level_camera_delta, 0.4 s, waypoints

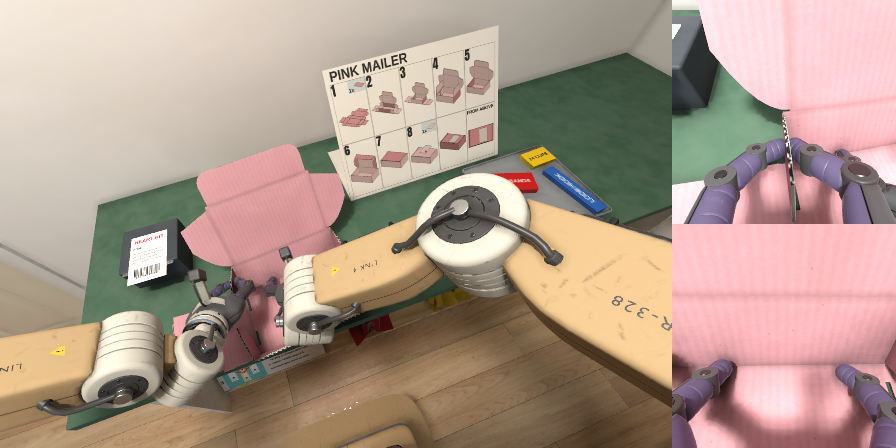R -127 593 282, -24 72 65, 94 -1 35, 91, tips 0 -54 146, 0 54 147. L -247 551 242, -14 65 75, 97 -8 24, 0, tips 0 9 145, 0 -4 145. Base. Camera 610, -6 83 56, 100 7 0

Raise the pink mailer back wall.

R500503506500504500485t500503501i500494501 L503506496499501500500t500476486i500537473 B500500500
